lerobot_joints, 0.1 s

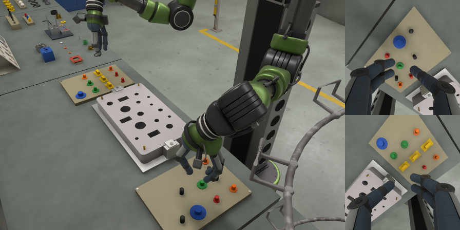R joints 20 11 110 39 -103 123, 521 -308 176, 0 0 -100, -61 -79 0, 30, tips 0 -24 145, 12 23 147, -12 23 147. L joints 24 13 97 39 -96 115, 545 350 120, -1 0 -100, 63 -77 0, 29, tips 0 23 145, 12 -23 147, -12 -23 147. Torso joints 692. Base. Camera 849 680 668, -43 -64 -64, -83 56 0
{"right_j1.pos": 19.9, "right_j2.pos": 10.7, "right_j3.pos": 109.9, "right_j4.pos": 39.0, "right_j5.pos": -102.7, "right_j6.pos": 122.9, "right_grip.pos": 24, "right_thumb_x.pos": 0.0, "right_thumb_y.pos": -24.2, "right_thumb_z.pos": 145.4, "right_index_x.pos": 11.5, "right_index_y.pos": 22.9, "right_index_z.pos": 146.7, "right_middle_x.pos": -11.5, "right_middle_y.pos": 22.9, "right_middle_z.pos": 146.7, "left_j1.pos": 23.7, "left_j2.pos": 13.3, "left_j3.pos": 96.6, "left_j4.pos": 38.6, "left_j5.pos": -95.9, "left_j6.pos": 114.6, "left_grip.pos": 23, "left_thumb_x.pos": 0.0, "left_thumb_y.pos": 23.1, "left_thumb_z.pos": 145.5, "left_index_x.pos": 11.5, "left_index_y.pos": -22.5, "left_index_z.pos": 146.6, "left_middle_x.pos": -11.5, "left_middle_y.pos": -22.5, "left_middle_z.pos": 146.6, "t1.pos": 692.0, "forward.pos": 0.0, "left.pos": 0.0, "turn_left.pos": 0.0}

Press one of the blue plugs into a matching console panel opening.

{"right_j1.pos": 20.0, "right_j2.pos": 10.7, "right_j3.pos": 109.9, "right_j4.pos": 39.0, "right_j5.pos": -102.7, "right_j6.pos": 122.9, "right_grip.pos": 24, "right_thumb_x.pos": 0.0, "right_thumb_y.pos": -24.0, "right_thumb_z.pos": 145.6, "right_index_x.pos": 11.5, "right_index_y.pos": 22.6, "right_index_z.pos": 146.2, "right_middle_x.pos": -11.5, "right_middle_y.pos": 22.6, "right_middle_z.pos": 146.2, "left_j1.pos": 25.5, "left_j2.pos": 15.5, "left_j3.pos": 87.6, "left_j4.pos": 38.4, "left_j5.pos": -90.7, "left_j6.pos": 109.4, "left_grip.pos": 19, "left_thumb_x.pos": 0.0, "left_thumb_y.pos": 20.6, "left_thumb_z.pos": 145.2, "left_index_x.pos": 11.5, "left_index_y.pos": -20.5, "left_index_z.pos": 146.2, "left_middle_x.pos": -11.5, "left_middle_y.pos": -20.5, "left_middle_z.pos": 146.2, "t1.pos": 692.0, "forward.pos": 0.0, "left.pos": 0.1, "turn_left.pos": 0.0}
